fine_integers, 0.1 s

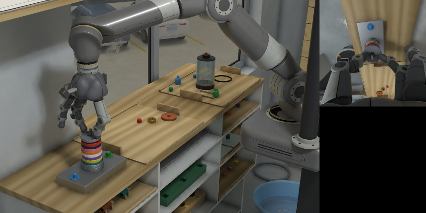R 454 537 154, 1 0 -100, 99 -11 1, 32, tips 0 -26 176, 30 94 176, 0 29 178, -30 108 170. Base. Camera -487 1555 812, 52 -76 -39, -82 -57 1
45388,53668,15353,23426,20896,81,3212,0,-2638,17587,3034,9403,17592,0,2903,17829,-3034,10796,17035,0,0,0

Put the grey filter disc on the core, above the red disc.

45397,53672,15603,23419,20902,140,1757,0,-1772,17291,3034,9411,17585,0,1362,17375,-3034,10902,16946,2,3,-1
